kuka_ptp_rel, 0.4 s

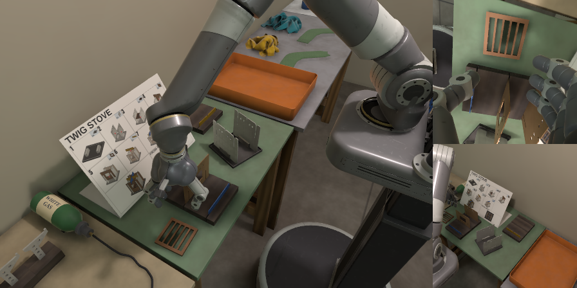R joints -26 45 23 101 -39 45 41, 470 381 134, 2 0 -100, 98 20 2, 75, tips 0 -51 176, 30 48 178, 0 48 178, -30 48 178. Torso joints 896. Base. Camera 118 760 810, 38 -63 -68, -86 -51 -1

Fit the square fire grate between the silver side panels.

PTP_REL {A1 -6.32, A2 8.85, A3 -3.81, A4 -6.89, A5 0.56, A6 -2.45, A7 9.07}
GRIP(76.1)
